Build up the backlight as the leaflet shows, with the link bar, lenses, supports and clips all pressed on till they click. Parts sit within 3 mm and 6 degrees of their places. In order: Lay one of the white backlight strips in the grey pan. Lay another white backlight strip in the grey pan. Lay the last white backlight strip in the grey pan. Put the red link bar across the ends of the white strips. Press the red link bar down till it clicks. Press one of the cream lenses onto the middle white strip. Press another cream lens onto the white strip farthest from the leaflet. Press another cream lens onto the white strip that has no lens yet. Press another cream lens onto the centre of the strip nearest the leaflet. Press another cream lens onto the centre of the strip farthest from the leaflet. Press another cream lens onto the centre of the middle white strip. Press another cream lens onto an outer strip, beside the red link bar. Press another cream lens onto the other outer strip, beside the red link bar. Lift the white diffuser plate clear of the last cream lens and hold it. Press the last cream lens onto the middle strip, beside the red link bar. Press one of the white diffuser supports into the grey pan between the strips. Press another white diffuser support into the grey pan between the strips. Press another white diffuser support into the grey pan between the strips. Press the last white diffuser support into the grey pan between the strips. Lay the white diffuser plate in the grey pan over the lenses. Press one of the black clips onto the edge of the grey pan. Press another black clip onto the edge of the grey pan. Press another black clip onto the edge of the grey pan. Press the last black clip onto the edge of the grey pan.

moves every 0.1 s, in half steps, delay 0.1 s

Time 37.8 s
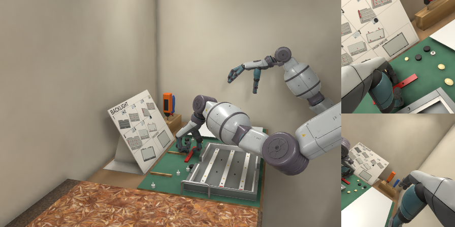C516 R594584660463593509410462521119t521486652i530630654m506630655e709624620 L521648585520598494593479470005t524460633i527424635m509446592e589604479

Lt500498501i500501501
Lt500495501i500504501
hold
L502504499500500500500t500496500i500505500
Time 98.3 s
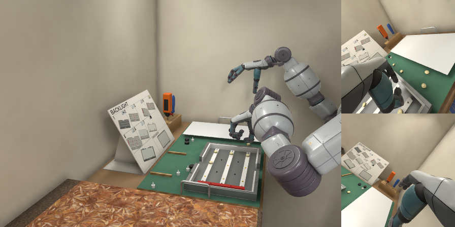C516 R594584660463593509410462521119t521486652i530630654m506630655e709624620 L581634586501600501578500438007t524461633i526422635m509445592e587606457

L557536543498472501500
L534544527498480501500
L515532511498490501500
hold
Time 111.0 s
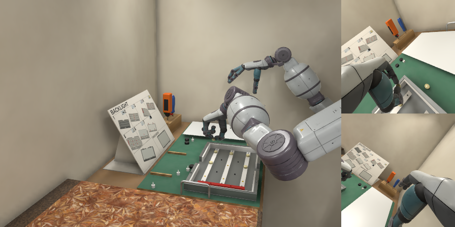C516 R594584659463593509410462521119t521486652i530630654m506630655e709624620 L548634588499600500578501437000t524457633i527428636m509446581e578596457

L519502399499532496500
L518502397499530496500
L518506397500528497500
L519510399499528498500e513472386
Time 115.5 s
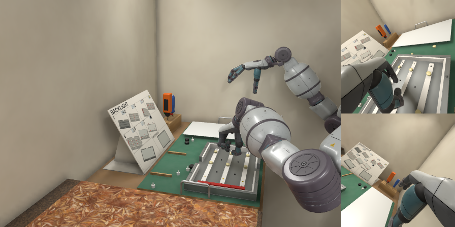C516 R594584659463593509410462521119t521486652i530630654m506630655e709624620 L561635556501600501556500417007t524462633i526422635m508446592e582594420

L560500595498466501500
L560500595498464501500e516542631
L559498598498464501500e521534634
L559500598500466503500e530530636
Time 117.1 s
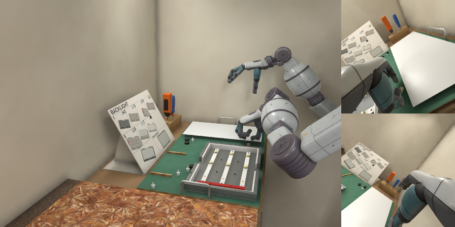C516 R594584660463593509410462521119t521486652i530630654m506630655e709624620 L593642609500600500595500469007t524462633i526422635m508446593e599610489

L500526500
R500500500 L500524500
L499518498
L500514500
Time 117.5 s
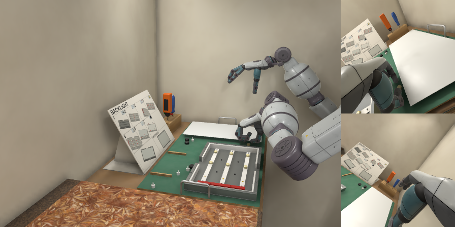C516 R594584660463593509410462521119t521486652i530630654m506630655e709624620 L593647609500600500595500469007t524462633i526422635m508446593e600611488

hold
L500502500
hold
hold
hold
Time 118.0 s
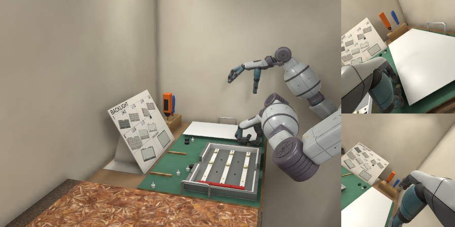C516 R594584660463593509410462521119t521486652i530630654m506630655e709624620 L593648609500600500595500469007t524462633i526422635m508446593e601612487

Lt500497500i500503500
Lt500495500i500504500
Li500504500
Lt500497500i500504500
Lt500497500i500504500
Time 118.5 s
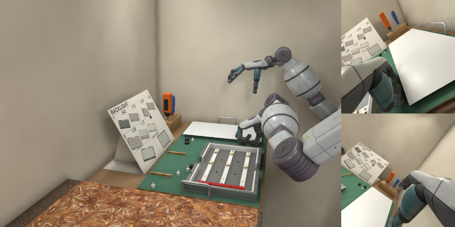C516 R594584660463593509410462521119t521486652i530630654m506630655e709624620 L593648609500600500595500469001t524457633i527426635m508446593e601612487

Li500504500
Lt500500499i500501499
Lt501498498i501503498m500500497
Lt501496497i501504497m500501496
hold
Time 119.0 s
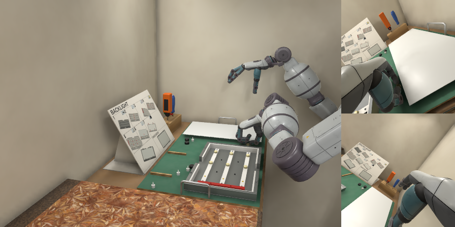C516 R594584660463593509410462521119t521486652i530630654m506630655e709624620 L593648609500600500595500469000t524458633i527428635m508446592e601612487

L500498500t500496499i500503499m500500496
L500492500t500498500i500502500m500500496
L500476500m500500496e489488505
L500456500t500498499m500499497e480476509
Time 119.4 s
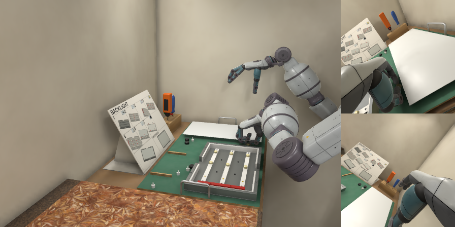C516 R594584660463593509410462521119t521486652i530630654m506630655e709624620 L593648609500600500595500469000t524457633i527428635m508446587e600612487

L495442489500504500500t500497499i500503499e453458496
L491440470500514500500e442456470
L482452439499522498500e444470434
L473470414499528498500t501496498i501504498m500500499e452482397
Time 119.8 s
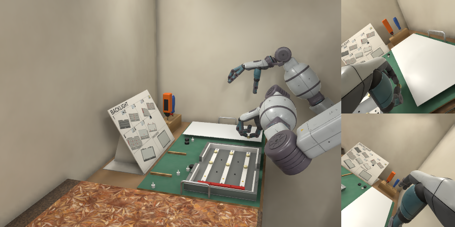C516 R594584660463593509410462521119t521486652i530630654m506630655e709624620 L592637607499600501594501465000t524457633i527428636m508445584e592605485

L467488398499532498500m500499498e456486372
L467496394499534498500t501495498i501505498m500499497e471496361
L468500395499536498500i501505497m500499497e481496359
L469502397499536498500t501494497i501506497e483482358
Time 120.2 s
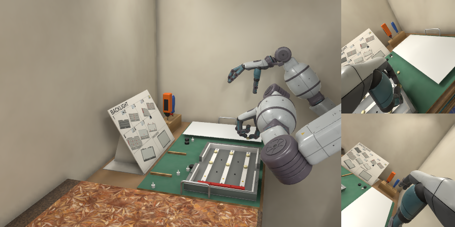C516 R594584660463593509410462521119t521486652i530630654m506630655e709624620 L586633587499600500583501445000t524457633i527428636m508445582e583602461

L467498398502538499500m500500498e483464358
L467500398500538497500e487456360
L467502398500536497500e493452365
L466500399500536497500e498444369
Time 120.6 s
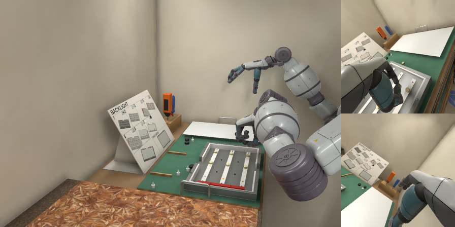C516 R594584660463593509410462521119t521486652i530630654m506630655e709624620 L580633565499600500565500424000t524457633i527428636m508444579e580596432

L467500398499538498500
L466500397499538498500
L468500395500536497500
L468502395500536497500
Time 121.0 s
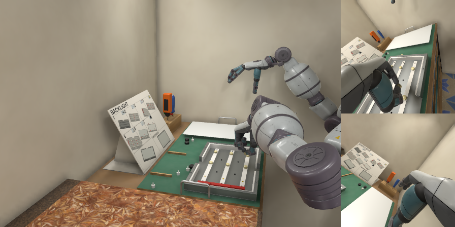C516 R594584660463593509410462521119t521486652i530630654m506630655e709624620 L573633544499600499542500409000t524457633i527428636m508444579e581584405

L466506397500534497500
L466514397500532497500e528434412
L471526413500526497500
L477536440499520498500
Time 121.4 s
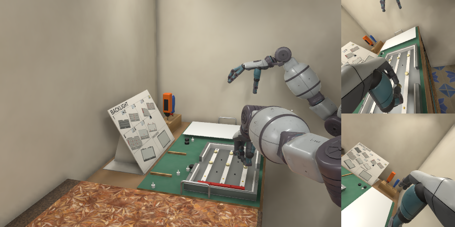C516 R594584660463593509410462521119t521486652i530630654m506630655e709624620 L566634522499600500518500402000t524457633i527428636m508444579e586570384

L488534469499512498500
L495516489
Lt500495498i501505498
Lt500497498i500503498
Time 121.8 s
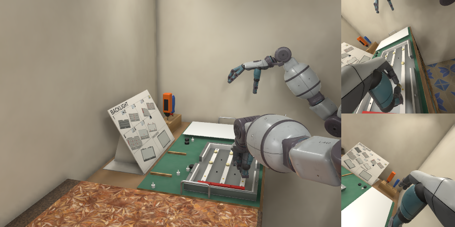C516 R594584660463593509410462521119t521486652i530630654m506630655e709624620 L563640514500600500508500400000t524457633i527428636m508444579e589567379

Lt500497499m500500502
L500508500m500501503
L500520500m500501504
L502526499
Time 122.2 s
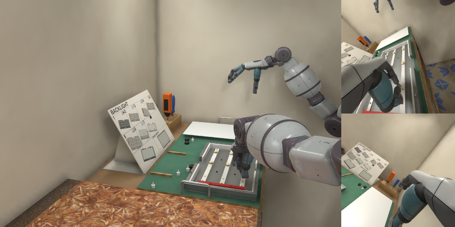C516 R594584660463593509410462521119t521486652i530630654m506630655e709624620 L563640514500600500508500400000t524457634i527428635m508445581e589568379

L502522499
L500516500
L500514500
L500514500
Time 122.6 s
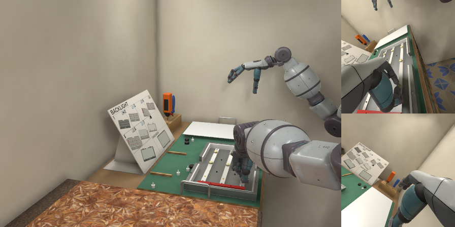C516 R594584660463593509410462521119t521486652i530630654m506630655e709624620 L563645513500600500508500400000t524457634i527428635m508445583e590569379

L500516500
L500516500
Lt501496498m500500499
L500510500t501495498i501504499m500499498
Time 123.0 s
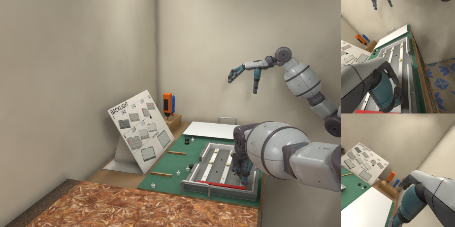C516 R594584660463593509410462521119t521486652i530630654m506630655e709624620 L563646514500600500508500400001t524458633i527428634m508445583e590570380

L500504500m500499497
L500502500t501494498i501505499
Lt501493498m500500498
L502502499
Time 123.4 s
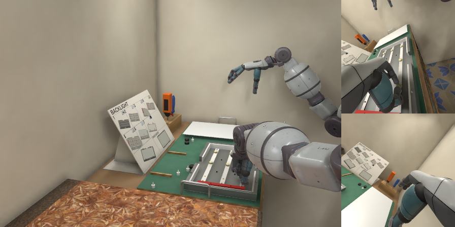C516 R594584660463593509410462521119t521486652i530630654m506630655e709624620 L563646514500600500508500400001t524458633i527429634m508444580e590570380

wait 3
Lt500497499i500503499
Lt499500500i500501500
Lt500501500i500499500
hold
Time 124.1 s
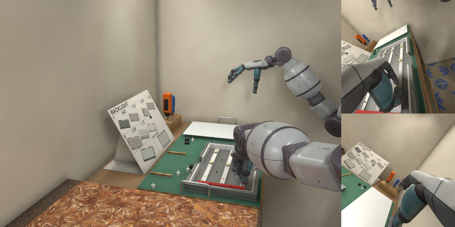C516 R594584660463593509410462521119t521486652i530630654m506630655e709624620 L564646514500600500508500400001t524458633i527428635m508445579e590570380

Lt500502500i500498500
Lt500502500i500498500
Lt500505500i499495500
Lt500503500
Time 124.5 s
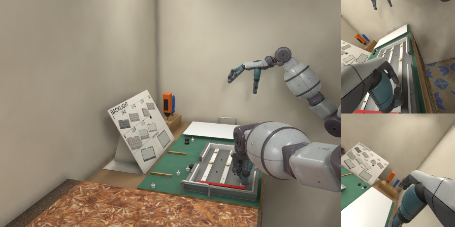C516 R594584660463593509410462521119t521486652i530630654m506630655e709624620 L564646513500600500508500400004t524460633i527426635m508445579e590570380

Lm500501505
Lm500500507
L500488500t501499500m500500507
L498464501m500500507
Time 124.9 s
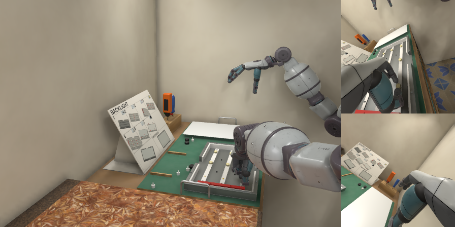C516 R594584660463593509410462521119t521486652i530630654m506630655e709624620 L564646513500600500508500400008t524462633i526422635m508445585e590570380

L498448518498492501500t500499500m500501506
L501444546497482502500
L503456577498476504500m500500503e463516558
L501472595496472505500
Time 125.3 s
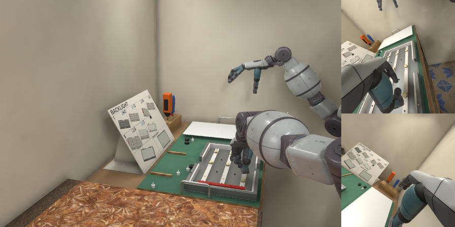C516 R594583659463593509410462521119t521486652i530630654m506630655e709624620 L563635520499600499517499401007t524461633i526422635m508446591e587569382

L501490605495468506500
L502496611496466508500
L502498611496464508500
L503500608496464508500
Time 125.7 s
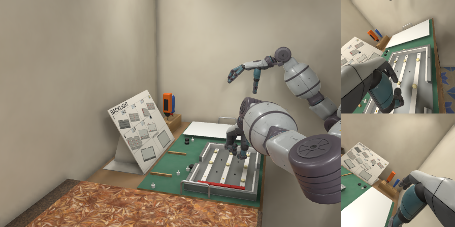C516 R594584660463593509410462521119t521486652i530630654m506630655e709624620 L563633542496600495540497408007t524461633i526422635m508446593e579578402

L503502608497464510500e481542633
L502502606495464511500
L500500608494464509500
L503502608496464508500
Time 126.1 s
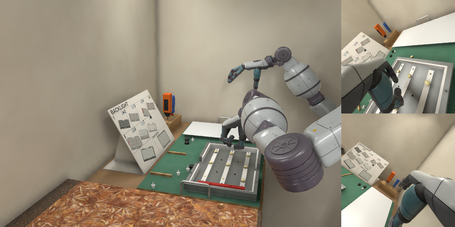C516 R594583660463593509410462521119t521486652i530630654m506630655e709624620 L563633564493599490563497422007t524461633i526422635m508446593e575588430

L504502610496464508500e506518647
L504502610494466509500e512508648
L502508611494468509500e520504647
L503520608496470508500e530506640
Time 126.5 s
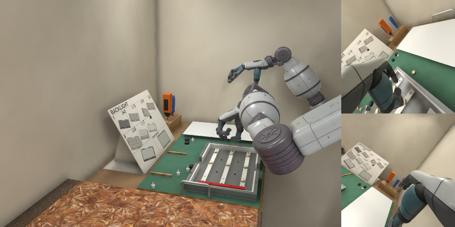C516 R594583660463593509410462521119t521486652i530630654m506630655e709624620 L564633587493599485581497441007t524461633i526422635m508446593e576592461

L503532588496474508500e533506613
L502544555497480507500e532510573
L501540526499490506500
L500524507
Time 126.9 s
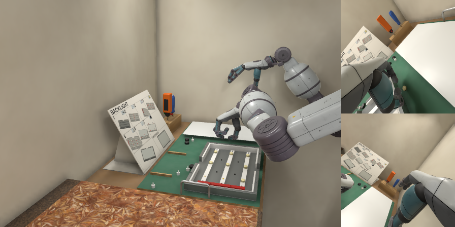C516 R594584660463593509410462521119t521486652i530630654m506630655e709624620 L564640603492598481590499457007t524461633i526422635m508446593e583593485

L500508500501500502500
hold
hold
hold
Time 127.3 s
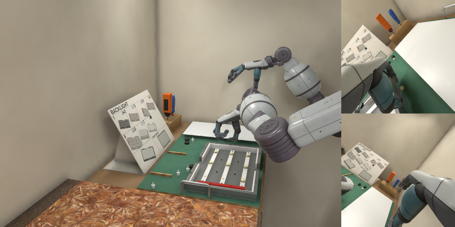C516 R594584660463593509410462521119t521486652i530630654m506630655e709624620 L564642604491598481590500457007t524461633i526422635m508446593e584594487

L497512500
L494524499
L496530498
L499524498
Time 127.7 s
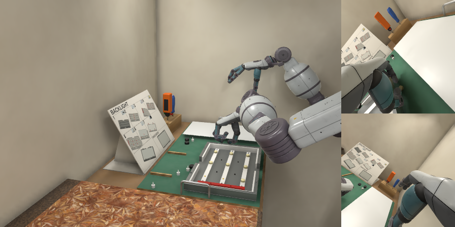C516 R594584660463593509410462521119t521486652i530630654m506630655e709624620 L563645604491598481590500457007t524461633i526422635m508446593e584595487

L500516500
L500510500
hold
hold
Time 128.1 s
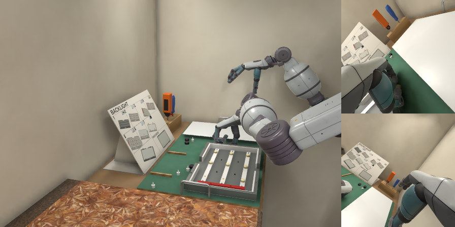C516 R594584660463593509410462521119t521486652i530630654m506630655e709624620 L563648604491598481590500457007t524461633i526422635m508446593e586597486

hold
Lt500498500i500501501
Lt500495500i500504501
Li500505500
Lt500496500i501506500
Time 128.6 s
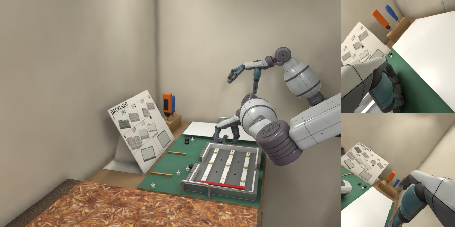C516 R594584660463593509410462521119t521486652i530630654m506630655e709624620 L563648604491598481590500457003t524458633i526424636m508446593e586597486

Lt500497500i501506500
Lt500501499i500501499
Lt501499498i501502498m500500498
Lt501498498m500500496
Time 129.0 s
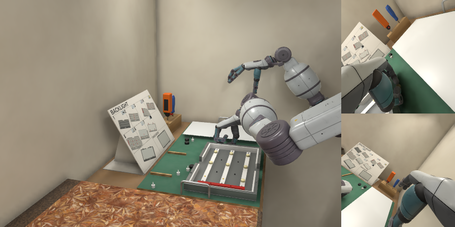C516 R594584660463593509410462521119t521486652i530630654m506630655e709624620 L563648604491598481590500457001t524458633i527428636m508446593e585597486

Lt501496499i501503499
L500494500t500495499i500504499m500500496
L500486500t500495498m500500496
L500468500t501494498i501506498m500500496
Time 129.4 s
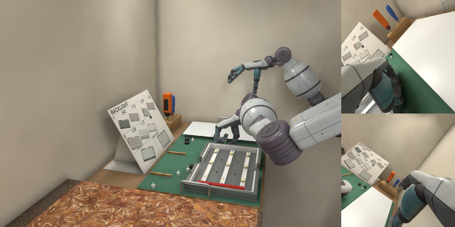C516 R594584660463593509410462521119t521486652i530630654m506630655e709624620 L563647604491598481590500457000t524457633i527428636m509446588e585597486

L498452497t501494497i501506497m500500496e483480500
L491444480500506500500m500500496e471474476
L482448457500516500500
L470462430500522500500m500500496
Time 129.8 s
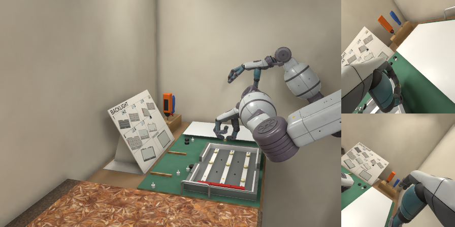C516 R594584660463593509410462521119t521486652i530630654m506630655e709624620 L562638601490598482589500454000t524457633i527428636m509446583e582593484

L462480412499526498500
L459492404499530498500e467482377
L459498404499532498500m500499499e473478372
L459500404500532497500e481476372
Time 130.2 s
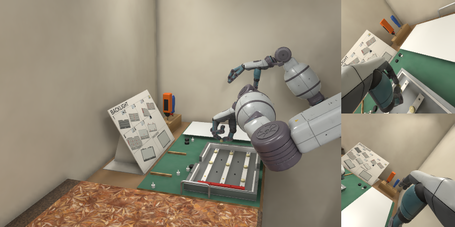C516 R594584660463593509410462521119t521486652i530630654m506630655e709624620 L554633583486598484577501437000t524457633i527428636m509445579e575590463

L459504404500532497500e488474372
L459502404500532497500e494470374
L459500404500532497500e500466378
L459500404502532499500e505462382
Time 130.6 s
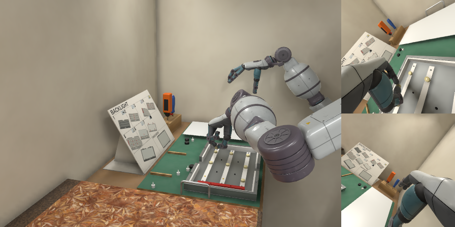C516 R594584660463593509410462521119t521486652i530630654m506630655e709624620 L546633563483598487560500420001t524457633i527428636m509445579e572584436

L459502404500534500500e508458387
L458502402499532498500e513454393
L458504402500530497500e517454400
L459510404500528497500e520456407
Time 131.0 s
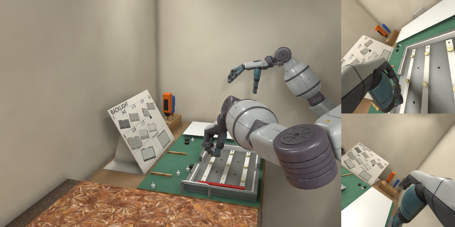C516 R594584660463593509410462521119t521486652i530630654m506630655e709624620 L537634543480598491540500408001t524457633i527428636m509445579e573575412

L460516408500526497500
L469524431500522497500
L480530458502514499500
L490522483500508500500
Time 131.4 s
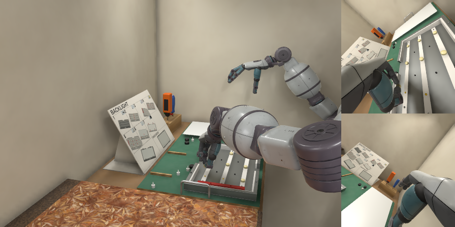C516 R594583659463593509410462521119t521486652i530630654m506630655e709624620 L530637526480598495523500403001t524457633i527428636m509445579e577568396

L497508495t501495498
Li501505498
Lt500497499i500503499m500500501
Lm500500503
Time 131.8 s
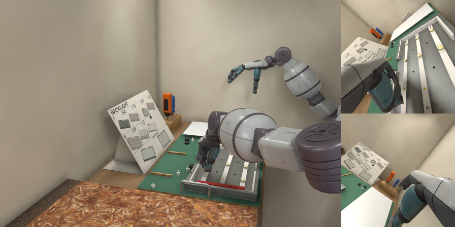C516 R594584660463593509410462521119t521486652i530630654m506630655e709624620 L529639525479598496521500402001t524457634i527428636m509445579e578568395

Li501503498
L500508500m500501503
L502518499
L503524498
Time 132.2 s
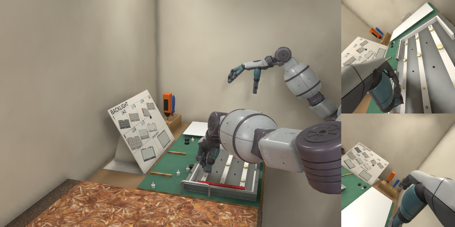C516 R594584660463593509410462521119t521486652i530630654m506630655e709624620 L529640525479598496521500402000t524457634i527428636m509445582e578568395

L500522497
L502518499
L502514499
L500512500
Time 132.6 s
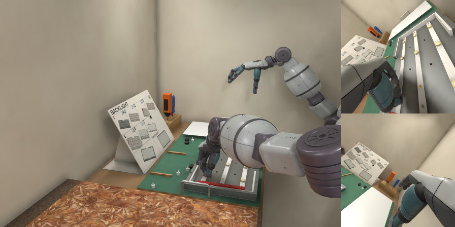C516 R594584660463593509410462521119t521486652i530630654m506630655e709624620 L530645524480598496521500402000t524458634i527428636m509446583e579570395

L500514500
L500514500t501496498m500500501
Li500504499
L499508498m500499499
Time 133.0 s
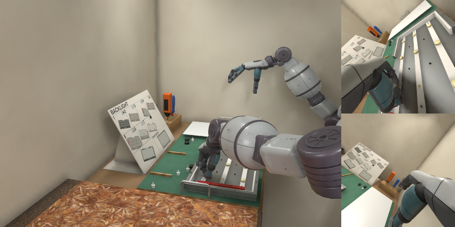C516 R594584660463593509410462521119t521486652i530630654m506630655e709624620 L530646525479598496521500402001t523458633i527428635m509446583e579571395

L499502498t502495499m500499497
L499498498t502494498i501505498
Lt502493498i501506498m500500497
hold
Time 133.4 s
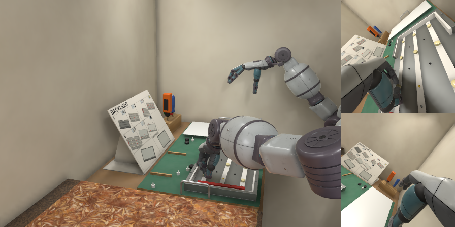C516 R594584660463593509410462521119t521486652i530630654m506630655e709624620 L530646525480598496521500402001t524458633i527428636m509445581e579571395

Li501506497
Lm500499499
Lt501497498i501503498
Lt499500500i500501500m500500501
Lt500501500i500499500m500501501
hold
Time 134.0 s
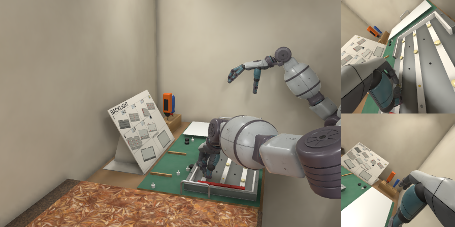C516 R594584660463593509410462521119t521486652i530630654m506630655e709624620 L530645524479598496521500402001t524458634i527427636m509445580e579571395

Lt500502500i500498500
Lt500502500
Lt500505500i499495500
Lt500503500m500501506
Lm500500507
Lm500500508
